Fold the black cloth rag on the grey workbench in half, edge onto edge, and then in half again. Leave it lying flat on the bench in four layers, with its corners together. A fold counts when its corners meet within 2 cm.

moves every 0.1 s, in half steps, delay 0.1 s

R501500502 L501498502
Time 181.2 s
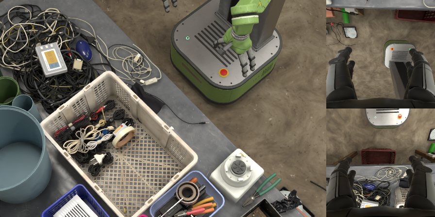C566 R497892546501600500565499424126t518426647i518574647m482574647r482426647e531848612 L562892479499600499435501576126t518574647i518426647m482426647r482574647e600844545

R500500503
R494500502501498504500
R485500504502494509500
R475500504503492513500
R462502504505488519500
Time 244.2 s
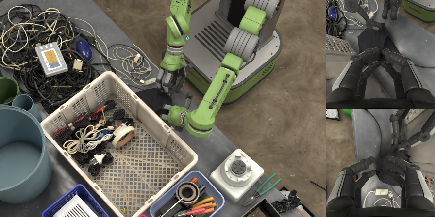C566 R509933468491579439428452449026t518479646i518521647m482521646r482480647e528889581 L506933445460577550586550491000t518508648i518493648m482495649r482505649e567875482

R509508498475518481500 L501494502
R509510498475518481500 L501494502
R509508498477518483500 L501494504
R506504498483514488500 L501494504
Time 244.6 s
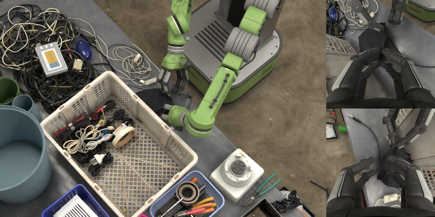C566 R510935467492569428417455467026t518479646i518521647m482521646r482480647e529893587 L506932445460577550586550491000t518508648i518493648m482495649r482505649e567875482

R504504499488508491500
R503502500492504496500
hold
hold
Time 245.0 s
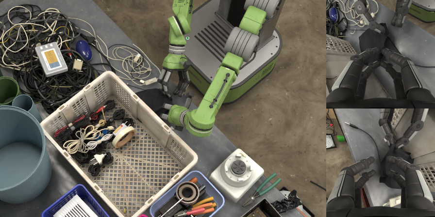C566 R511936466491563423413458475026t518479646i518521647m482521646r482480647e529896590 L506932445460577550586550491000t518508648i518493648m482495649r482505649e567875482

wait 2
R500498500494502499500t500498500i500502500m500502500r500497500
R499498496488504497500
R498498491479506496500r500498500
R497498490471508495500
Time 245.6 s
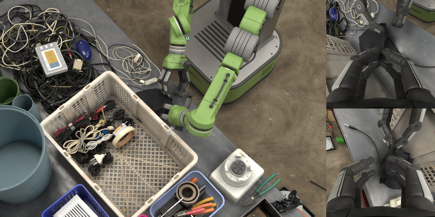C566 R511936465491560421412457478029t518478646i518522647m482522646r482478647e530897591 L506932445460577550586550491000t518508648i518493648m482495649r482505649e567875482

R496498488469508496500
R496498488472508496500
R492498486480506498500
R487500487489504499500
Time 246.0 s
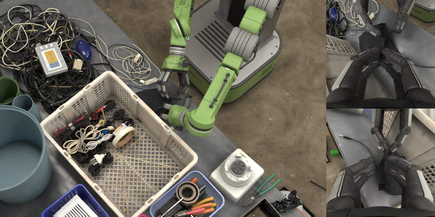C566 R510935462487544411410457491030t518477646i518523647m482523646r482477647e530900594 L506932445460577550586550491000t518508648i518493648m482495649r482505649e567875482

R483500488494502499500
R484500489494502499500
R485500494
R487500500497500500500
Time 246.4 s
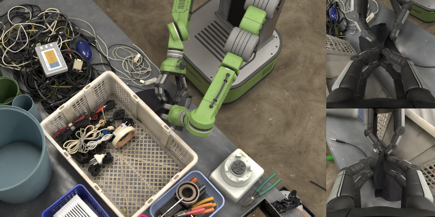C566 R507935459486539409410458496030t518477646i518523647m482523646r482477647e529901591 L506932445460577550586550491000t518508648i518493648m482495649r482505649e567875482

R488498507
R490498513
R491498515501498502500
R491498515504496502500
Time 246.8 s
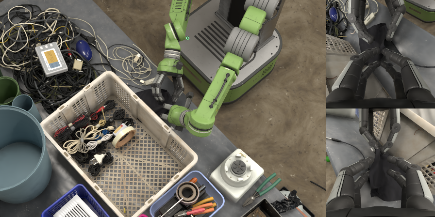C566 R504935460486538409409458496030t518477646i518523647m482523646r482477647e529901592 L506932445460577550586550491000t518508648i518493648m482495649r482505649e567875482

R491500517506494501500
R492498516506494501500
R494498512506494501500
R496498508
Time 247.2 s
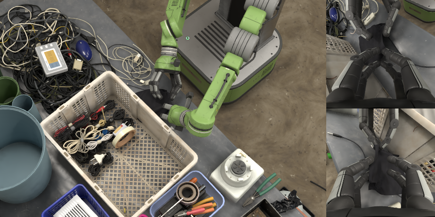C566 R503935463489541409410457491030t518477646i518523647m482523646r482477647e528901594 L506932445460577550586550491000t518508648i518493648m482495649r482505649e567875482

R498500507
R501498504500498500500
hold
hold
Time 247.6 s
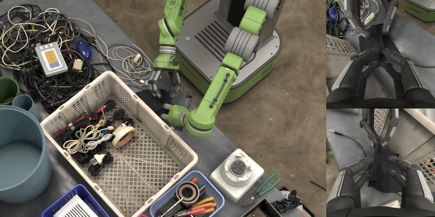C566 R502935464491543410410457489030t518477646i518523647m482523646r482477647e528901594 L506932445460577550586550491000t518508648i518493648m482495649r482505649e567875482

R498500504
R498500507503498500500
R496500511506494501500
R493498513507492502500
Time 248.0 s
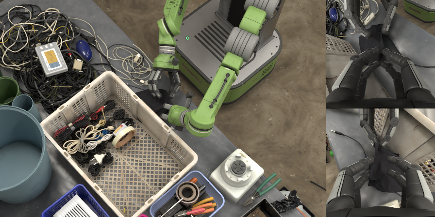C566 R502936464492543410410457488030t518477646i518523647m482523646r482477647e528901594 L506932445460577550586550491000t518508648i518493648m482495649r482505649e567875482

R492500516507492502500
R492500516507492502500
R494498515508492501500
R493498513507492499500
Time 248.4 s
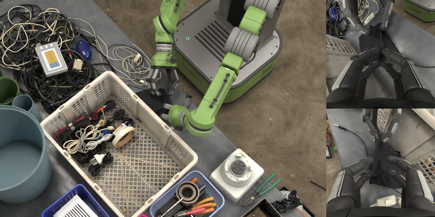C566 R501936467496548412412457481030t518477646i518523647m482523646r482477647e527901595 L506932445460577550586550491000t518508648i518493648m482495649r482505649e567875482

R496498511506494501500
R497500510
R498498507
hold
